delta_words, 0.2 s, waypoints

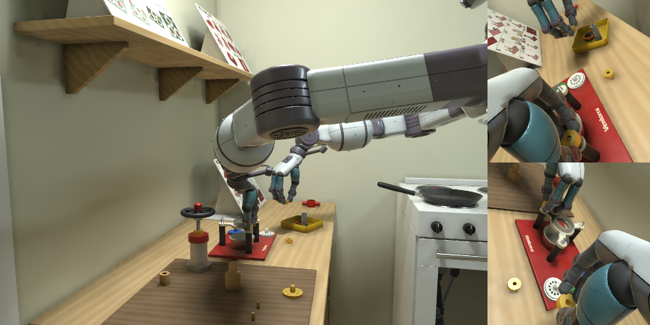R 156 313 1486, 0 100 0, -86 0 -51, 17, tips 21 39 153, 33 77 154, 9 76 154. L 12 342 1250, -1 100 0, -17 0 -99, 16, tips 21 -39 153, 35 -76 155, 9 -74 154. Base. Camera 457, 0 12 99, 100 1 0

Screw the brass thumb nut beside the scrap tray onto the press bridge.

R right 1 up 1 close 15t501513497i499492497m500494498 L right 1 near 2 cw 16 close 15t501490497i498511497m500507497 B500500500
